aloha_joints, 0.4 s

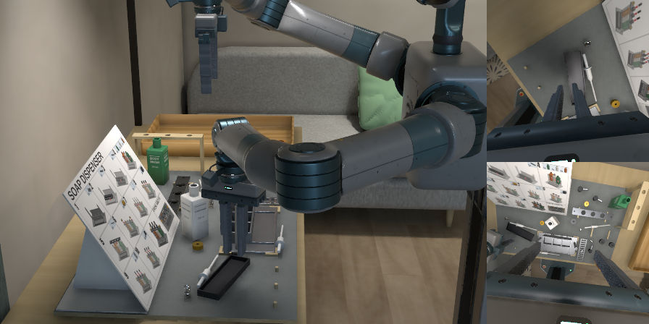R joints 108 18 -75 84 -74 111 -109, 600 -58 1224, 0 0 -100, 0 -100 0, 128. L joints 94 50 -99 120 -91 84 -40, 519 247 933, -1 0 -100, 94 -34 -1, 21. Torso joints 702. Base. Camera 406 1586 1661, 6 -93 -37, -100 -7 -1
[1.634, 0.875, -1.719, 2.095, -1.585, 1.468, -0.702, 0.17, 1.885, 0.315, -1.310, 1.463, -1.296, 1.945, -1.900, 1.00, 0.702, 0.000, 0.000, 0.000]

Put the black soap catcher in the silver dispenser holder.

[1.613, 0.876, -1.725, 2.095, -1.609, 1.453, -0.681, 0.17, 1.885, 0.315, -1.311, 1.463, -1.295, 1.946, -1.900, 1.00, 0.702, 0.000, 0.000, 0.001]
